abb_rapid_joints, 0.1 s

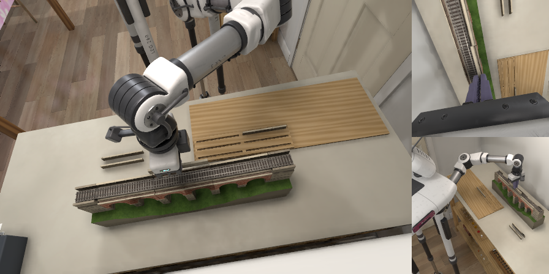R joints -11 110 85 84 70 97 39, 705 -304 201, 1 -1 -100, -92 39 -1, 4. Torso joints 580. Base. Camera 932 -302 670, -46 16 -87, 52 85 -12
MoveAbsJ [-11.2,110.4,84.9,83.7,70.4,96.6,38.7], vmax, fine, tool0;
g_MoveTo 4.3;
Set_torso [580.0];
Set_base [0.0,0.0,0.0];

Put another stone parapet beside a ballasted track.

MoveAbsJ [-11.4,110.1,85.1,84.0,70.6,96.3,38.7], vmax, fine, tool0;
g_MoveTo 4.5;
